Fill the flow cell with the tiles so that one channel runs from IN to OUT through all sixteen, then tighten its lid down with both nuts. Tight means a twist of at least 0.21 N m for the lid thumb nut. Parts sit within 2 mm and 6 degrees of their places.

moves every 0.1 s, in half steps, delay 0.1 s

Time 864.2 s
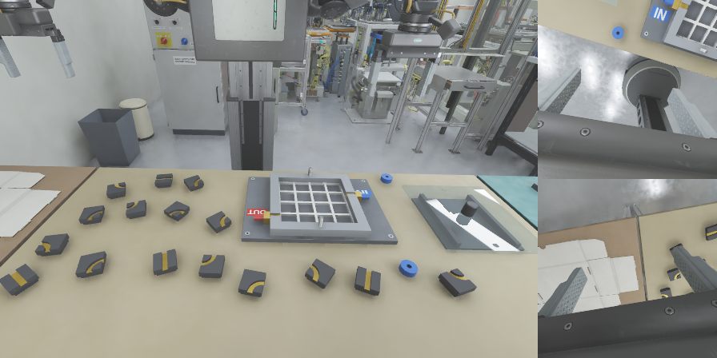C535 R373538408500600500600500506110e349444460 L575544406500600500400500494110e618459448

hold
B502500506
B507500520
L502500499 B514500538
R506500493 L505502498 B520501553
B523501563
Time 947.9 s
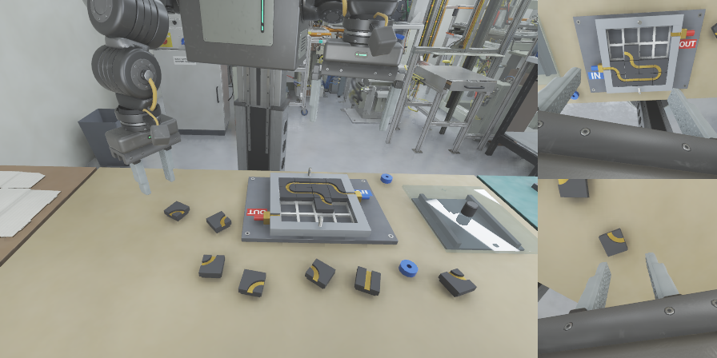C535 R446577359500600500442500419045e411483404 L537544362500600500405500532105e590459387

R459494536 L494518481500542500460
R444494551 L490526472500556500460
R428490564 L488536462500564500466
R417488576 L485546452500566500500e467516475
R413488580 L484552444498566501500
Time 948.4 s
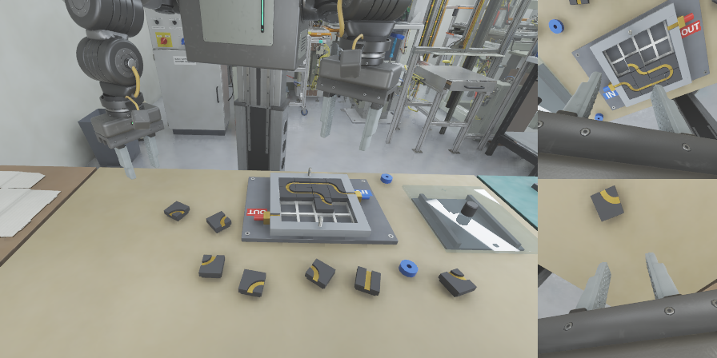C535 R429575375500600499442499419045e390478409 L534554352500600501434499575049e584463382

R412490582 L483558436498566501500
R412488582 L483564431498564501500
R412488582 L482564429498564501500e448546466
R413488580 L481564432497566499500e446552467
R410488583 L481564432497568499500e447560469
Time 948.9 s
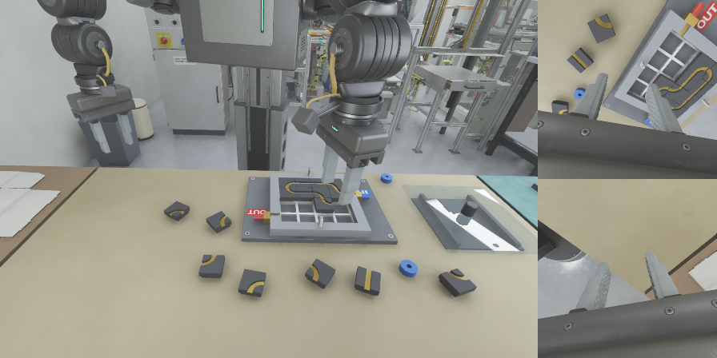C535 R409572394500600499442499419045e363475424 L530568336500600501481499598049e572473373

R410488583 L482564440498566501500e449556474
R412488582e420488587 L486564449498566501500e453556477
R416488578e427490589 L490558463498566501500e463550486
R421488574e435494590 L493554475498564501500e472548491
R433492562 L495546485498556501500e480534494
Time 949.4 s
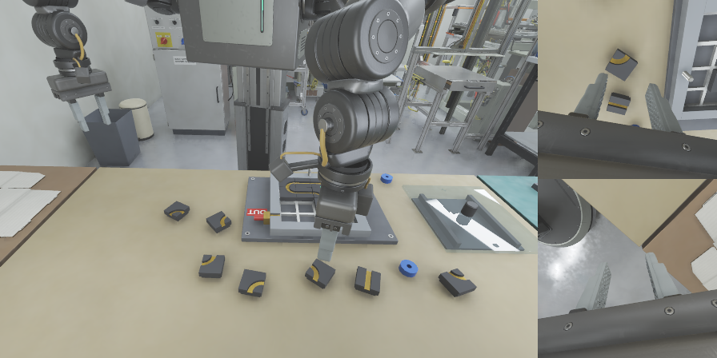C535 R386569414500600499442500419045e343472447 L526584324500600501539499592049e560487368

R446492550 L498538490498546501500e485524496
R461494537 L500526496498534501500e493518499
R477496523 L499516498500520500500e501518497
R490500511 L502510499e499510498
hold
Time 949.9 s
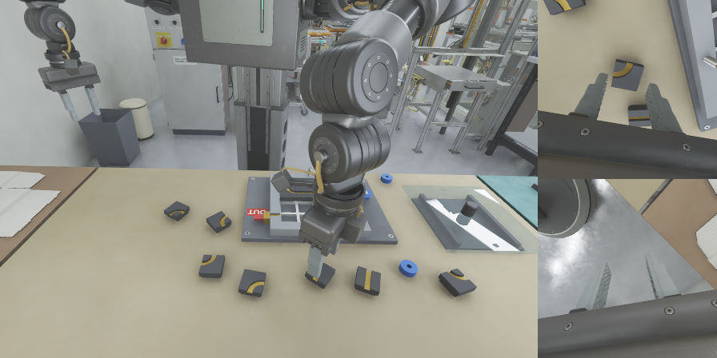C535 R377568423500600500442500419045e336473459 L526590323500600501562500578049e558492368

hold
hold
L501510502
L501520502497498499500
L500528500
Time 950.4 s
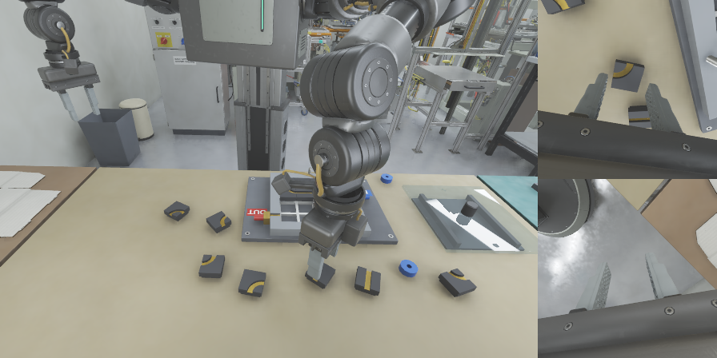C535 R377568423500600500442500419045e336473459 L526593323500600500562500579049e558493368

L500524500
L500520500
L500510500500500500478
L500504500
hold
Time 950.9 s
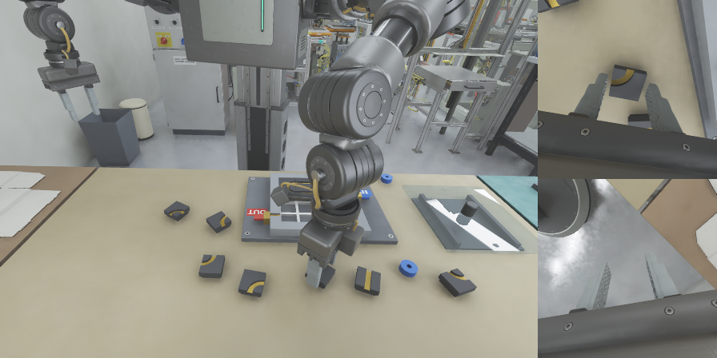C535 R377568423500600500442500419045e336473459 L526597323500600500561500579039e557496367

hold
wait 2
L500498500
L500490500
L500476500500498500500
L501454502500492500500
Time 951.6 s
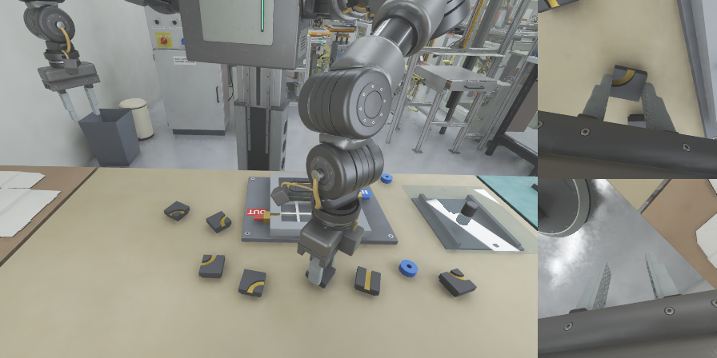C535 R377568423500600500442500419045e336473459 L526596323500600500561500579038e558495368

L504436509500484500500
L513426536500474500500
L526428565501464502500
L543454597503460501500e601468532
L553480621503458501500e609486540
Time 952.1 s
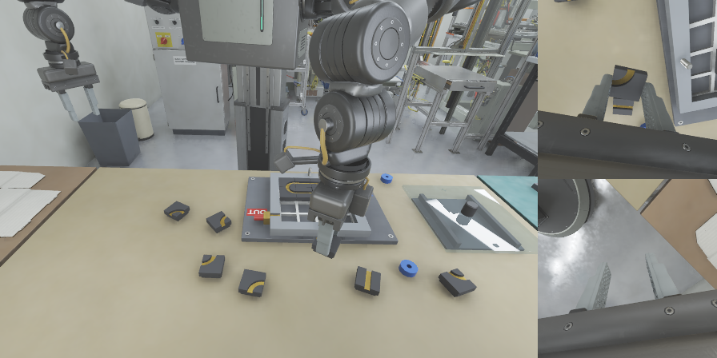C535 R377568423500600500442500419045e336473459 L531579335500600499540501592038e574485372

L556498628502456499500e606502543
L550502620502458499500e590506541
L541512598502464499500e567510534
L533518580503470501500e550514528
L519524548503478501500
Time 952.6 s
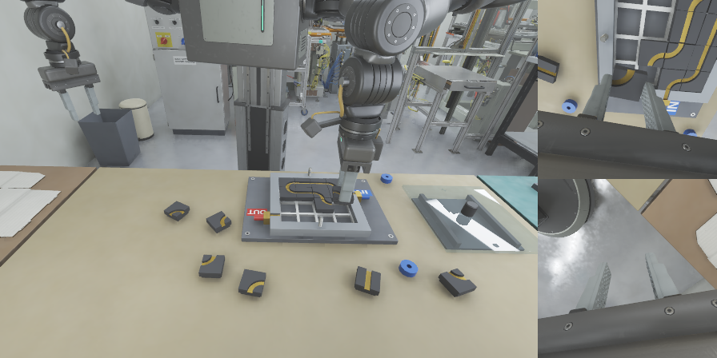C535 R377568423500600500442500419045e336473459 L543580362500600499507501600038e595486381

L511524526502486499500
L504516509
hold
hold
hold
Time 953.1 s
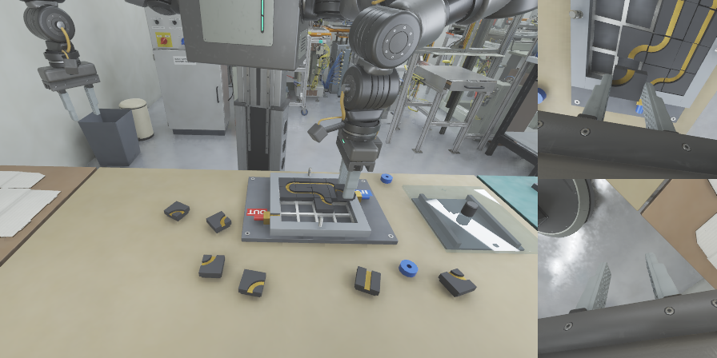C535 R377568422500600500442500419045e336473459 L544583366500600500501500600038e596488382

L500512500
L500526500
L500534500501498502500
L500532500
L500526500
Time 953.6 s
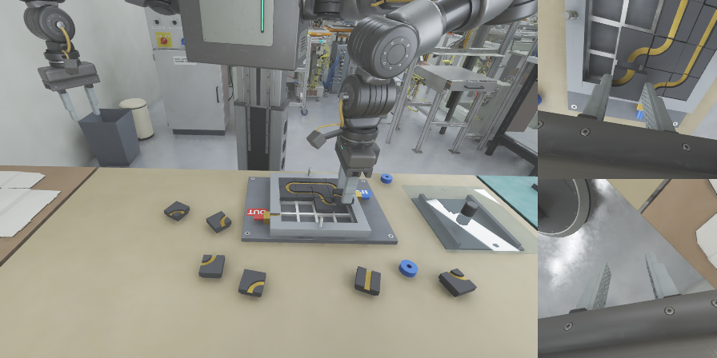C535 R377568422500600500442500419045e336473459 L544589366500600500500500600038e596492382

L501520502
L500512500
L500508500
hold
hold
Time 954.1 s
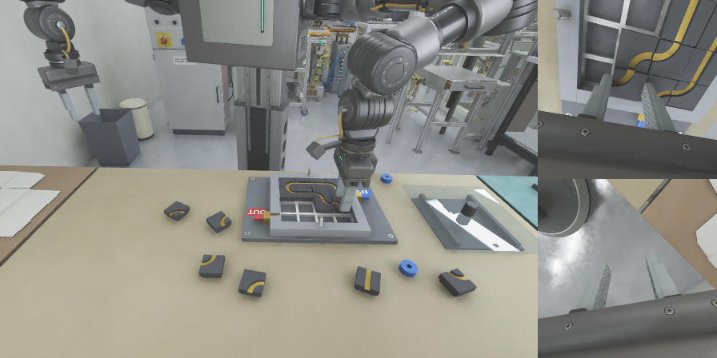C535 R377568423500600500442500419045e336473459 L544593366500600500500500600038e595494381

hold
L500500500500500500510
L500500500500500500507
hold
hold
L500494500
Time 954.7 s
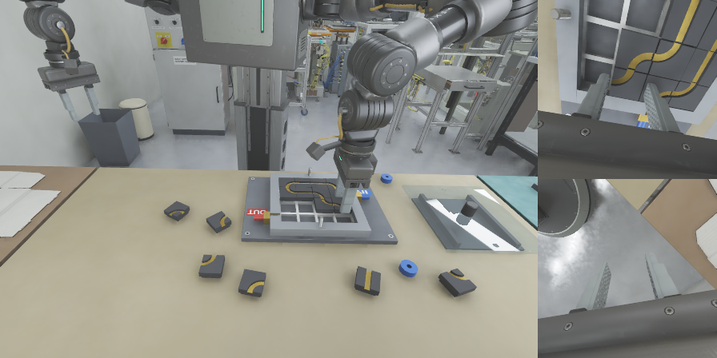C535 R377568423500600500442500419045e336473459 L544593366500600500500500600045e595494381

L500482500
L502466499500506500504
L505448496500516500500
L520444476500532500500e512460512
L548458446499550498500
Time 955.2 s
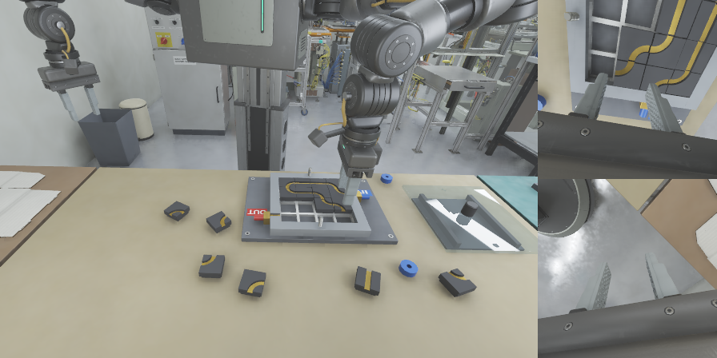C535 R377568423500600500442500419045e336473459 L546583364499600500511500599049e597489383

L573476418500562500500
L590492402500566500500
L597500392500568500500
L597500392499568498500e484490489
L591502394497568499500e471496480
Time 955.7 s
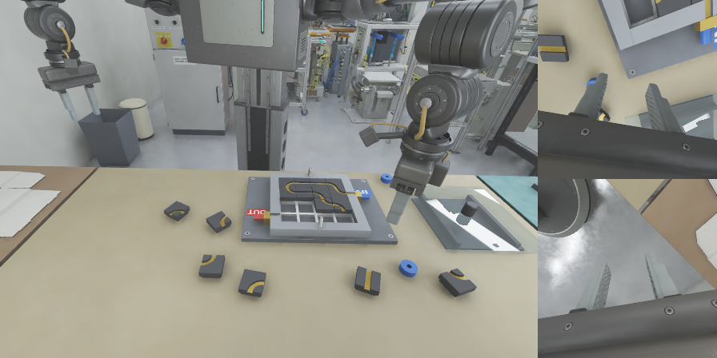C535 R378568423500600500442500419045e336473459 L568581339499600501564500577049e599486385

L585506399497566499500e459516470
L575522417499562498500e455534467
L554540439499554498500e451544469
L534548463497542499500e468546481
L514542483497528499500e483536490
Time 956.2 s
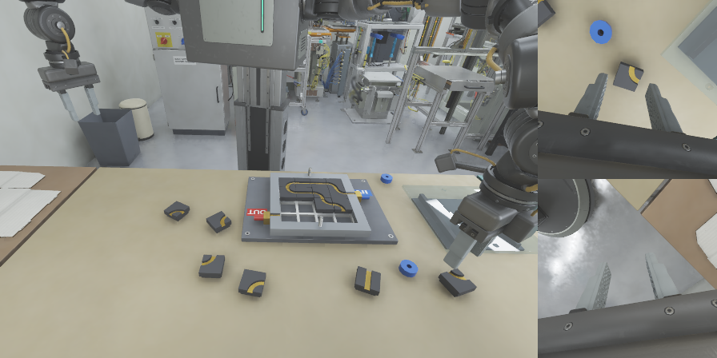C535 R377568422500600500442500419045e336473459 L584588320499600500594501534049e589494377

L505526496499514498500e491524495
Le495512498
hold
hold
L501504502
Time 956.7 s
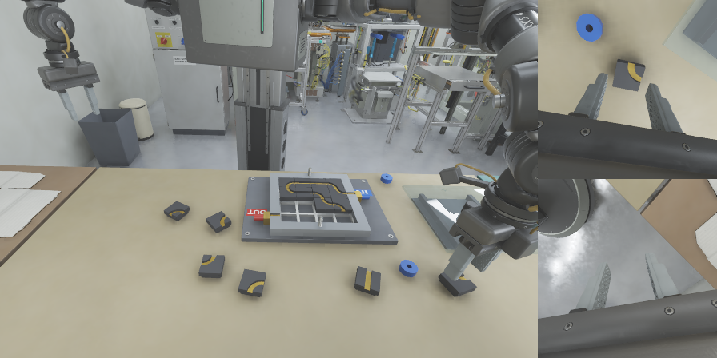C535 R377568423500600500442500419045e336473459 L585590320500600500595500530049e587497377

hold
hold
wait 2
L500512500
L502524499
L502528499
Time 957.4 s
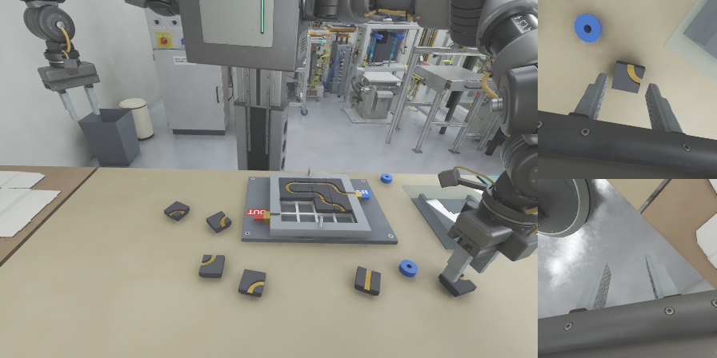C535 R377568423500600500442500419045e336473459 L585593320500600501595500531049e587498377

L502524499498500501500
L500518500
L500512500500500500478
hold
hold
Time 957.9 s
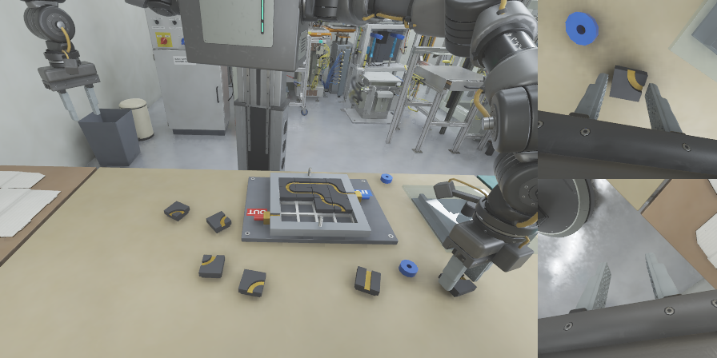C535 R377568423500600500442500419045e336473459 L585597320500600500595500531039e586501376

hold
L500498500
L501490502
L501478502
L498458501498490501500
L495442504500476500500
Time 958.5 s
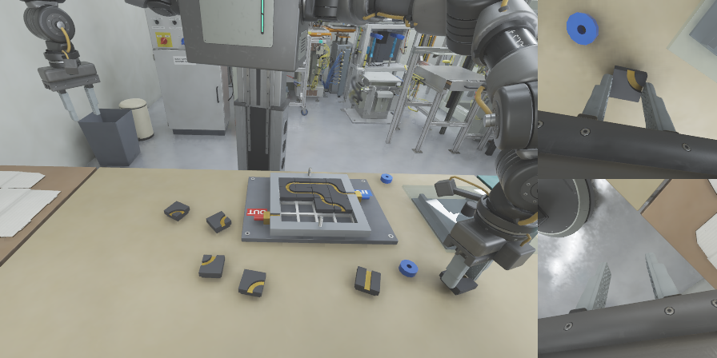C535 R377568422500600500442500419045e336473459 L585593320500600500594500533038e588498377

L479430518500458500500
L459428536500444500500
L432448560500436500500e543462527
L411474581503434501500e537474525
L399492588501434502500e520478515
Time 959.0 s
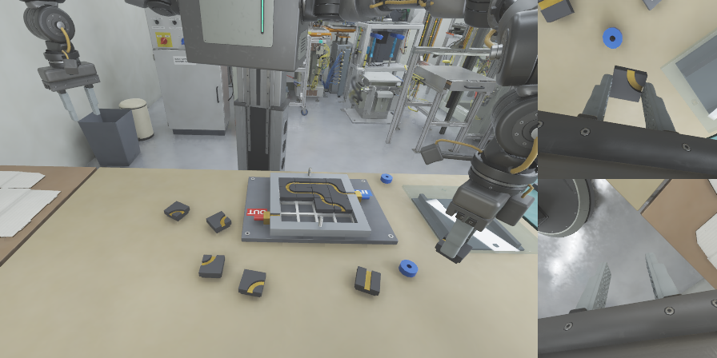C535 R377568423500600500442500419045e336473459 L575579329501600499572500569038e597489383

L396500591503434501500e507490506
L402498585503434501500e494492496
L411506581503434501500e482496488
L428512564501442502500e479494487
L446520550501452502500
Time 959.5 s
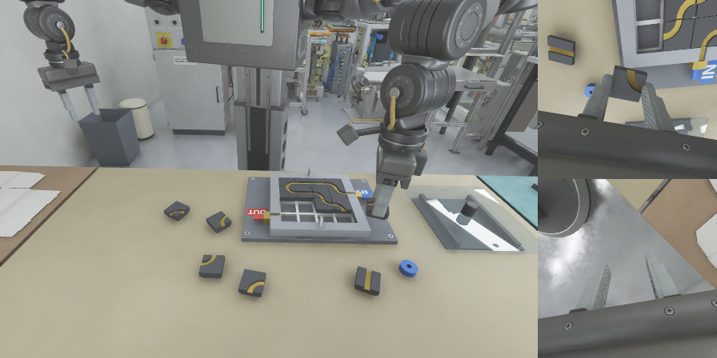C535 R377568423500600500442500419045e336473459 L550579350501600499522501598038e596487382

L465524530503466501500
L483522516503480501500
L493514505
hold
L498500501500500500500
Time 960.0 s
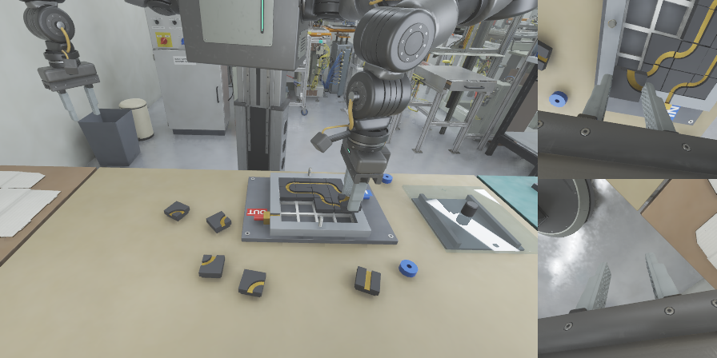C535 R377568422500600500442500419045e336473459 L544583356500600500501500600038e593489380

hold
L500502500
L502514499
L502526499500498500500
L500532500
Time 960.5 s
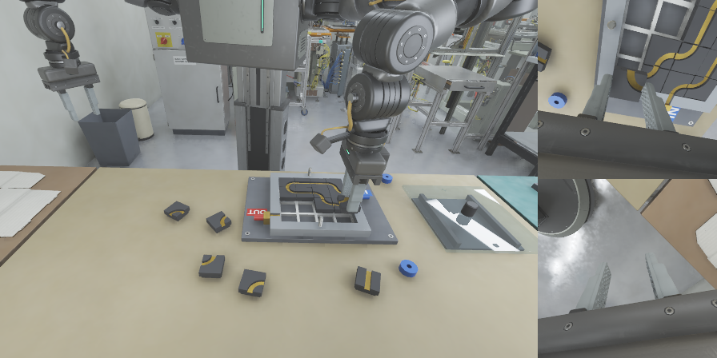C535 R377568423500600500442500419045e336473459 L544586356500600500500500600038e593491380

L500532500
L501526502
L500520500
L500512500
L500508500
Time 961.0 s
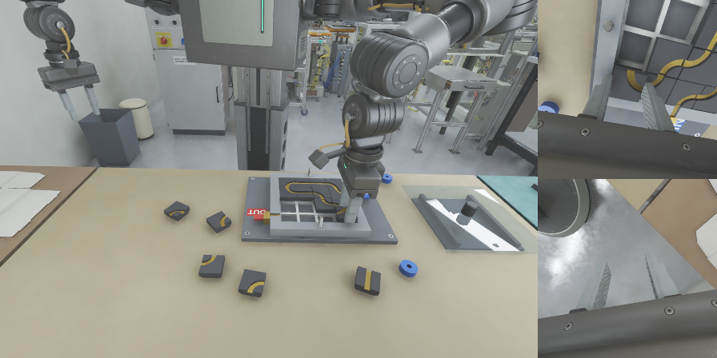C535 R377568423500600500442500419045e336473459 L544592356500600500500500600038e592495379

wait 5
L500498500
hold
L500498500
hold
hold
L500500500500500500510
L500500500500500500507
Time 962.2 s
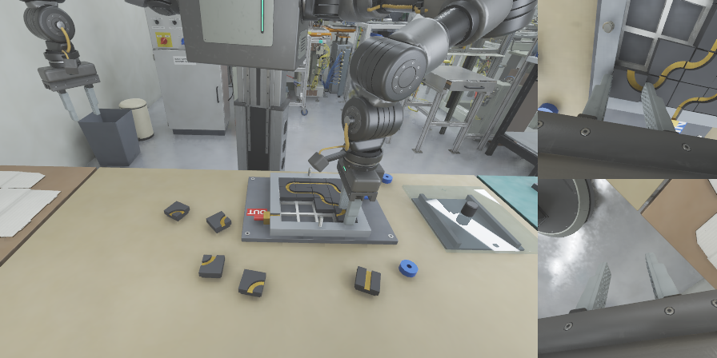C535 R377568423500600500442500419045e336473459 L544593356500600500500500600038e592495379

hold
hold
L501494502
L501486502
L500472500
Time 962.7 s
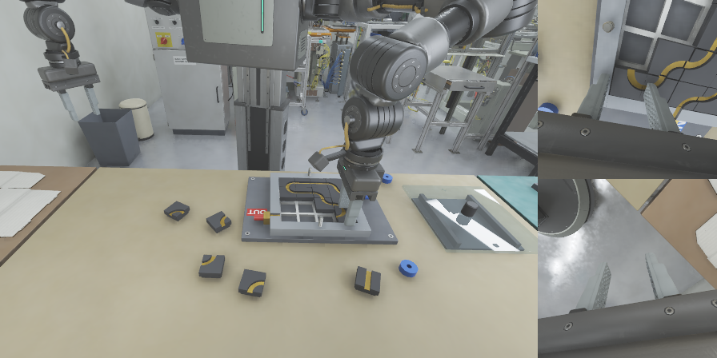C535 R377568423500600500442500419045e336473459 L544592356500600500500500600045e592494380

L499456498
L500448480500504500504
L502454451500508500500
L504468415500516500500e464472483
L506484388500524500500
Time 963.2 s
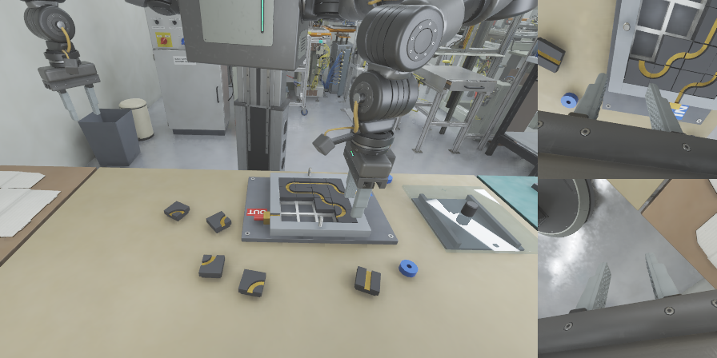C535 R377568423500600500442500419045e336473459 L544581346500600500506500600049e590488379

L506500384500528500500
L505514391500530500500
L505526413497530499500
L505540441497526499500
L503544466497520499500
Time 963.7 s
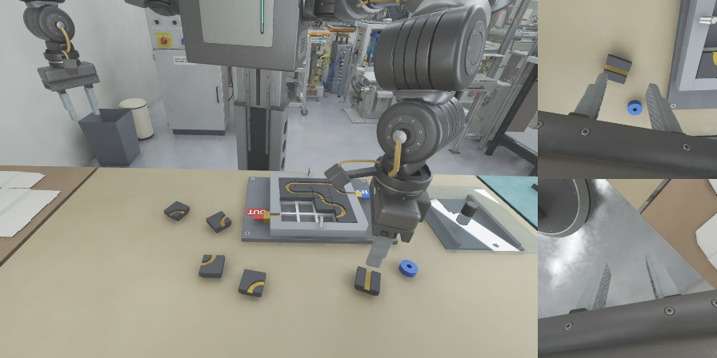C535 R377568423500600500442500419045e336473459 L546586321500600500532500595049e573491371

L501536487499512498500
L501522497499506498500
hold
hold
hold
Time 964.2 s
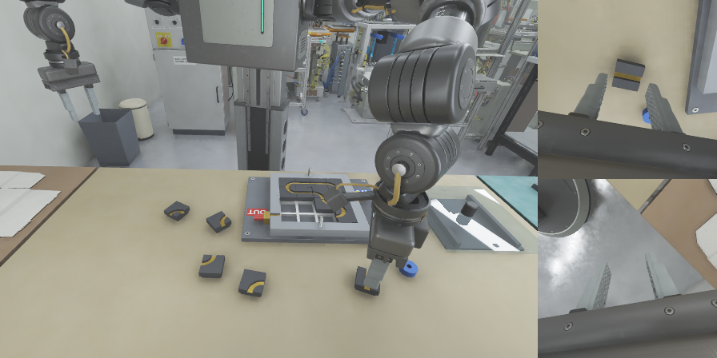C535 R377568423500600500442500419045e336473459 L546590320500600500536500593049e570494370

L500512500499502503500
L501524502
L503528501
L501526502
L500520500
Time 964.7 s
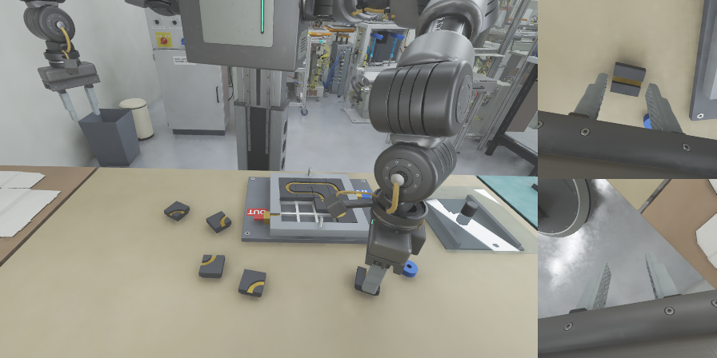C535 R377568423500600500442500419045e336473459 L546596320499600500537501593049e570498370

L500512500500500500478
hold
hold
hold
hold
